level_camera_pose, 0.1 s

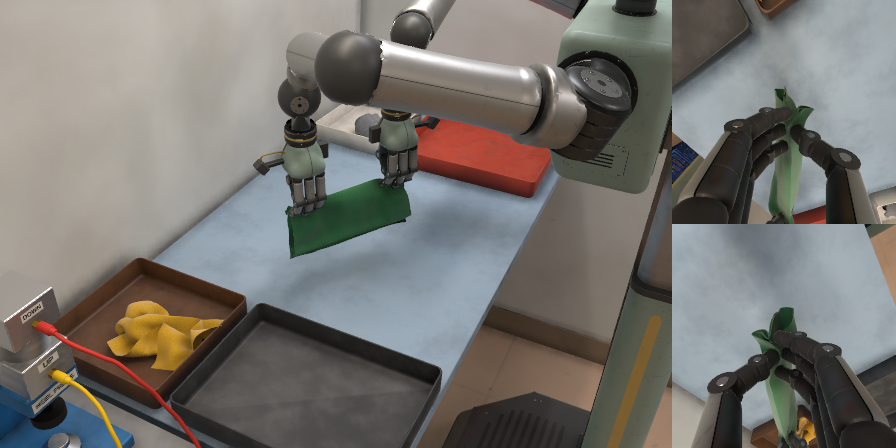R 118 738 1242, 1 100 0, 46 0 -89, 1, tips 0 -15 144, 23 -2 145, 0 4 148, -23 -6 144. L -64 743 1146, 0 100 1, -46 -1 89, 2, tips 0 16 144, 23 0 145, 0 -4 147, -23 0 145. Base. Camera 933, 0 56 83, 100 0 0
R530685561501600500546500411001t500500500i500500500m500500500r500500500 L484686537500600501454499589002t500500500i500500500m500500500r500500500 B500500500

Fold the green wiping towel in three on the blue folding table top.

R529685561501600500546500411000t500512495i500498499m500489495r500499500 L484686537500600501454499589000t500486494i500505498m500510496r500506497
